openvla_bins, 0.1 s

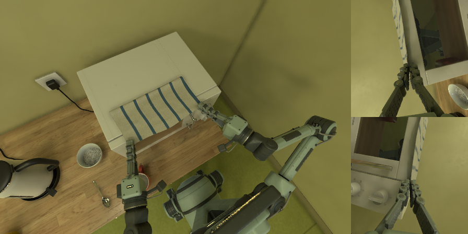R 100 -36 608, -73 -56 39, -7 -51 -85, 2. L -150 96 548, -22 -83 51, 7 51 86, 2. Camera 824, 4 -36 -93

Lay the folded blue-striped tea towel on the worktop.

128 128 128 128 128 128 1 128 128 128 128 128 128 0
